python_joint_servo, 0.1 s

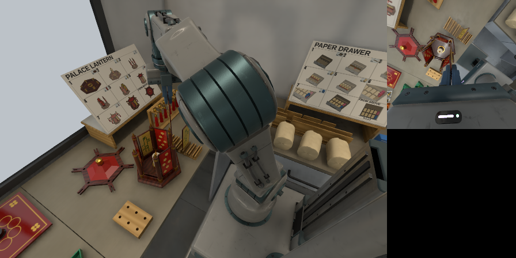R joints 109 -31 71 107 30 85 7, 421 -65 1171, 0 1 -100, -77 -64 0, 3. Torso joints 513. Base. Camera 101 339 1525, 34 -63 -70, -87 -49 1
arm.servo_j([1.902, -0.539, 1.242, 1.873, 0.515, 1.476, 0.115])
arm.gripper.move(0.003)
torso.move(0.513)
base.move(0.000, 0.000, 0.000)

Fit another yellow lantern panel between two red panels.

arm.servo_j([1.848, -0.533, 1.224, 1.897, 0.507, 1.459, 0.072])
arm.gripper.move(0.000)
